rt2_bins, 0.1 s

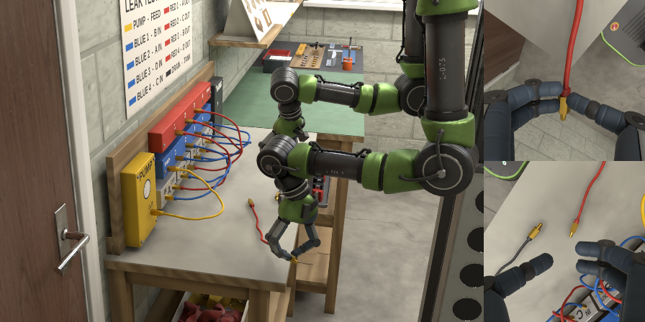R 382 -183 985, 28 15 -95, 63 71 30, 24, tips 0 -21 129, 12 20 131, -12 20 130. L 286 190 922, 8 33 -94, -86 -46 -23, 4, tips 0 11 127, 12 -10 130, -12 -11 131. Base. Camera 185 1244 1614, 18 -90 -40, -98 -21 2

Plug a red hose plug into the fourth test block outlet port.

0 131 141 119 130 131 115 206 128 128 128 128 128 128 128 128 128 122 132 128 131 130 132 255 128 128 128 128 128 128 128 128 128 128 128 128
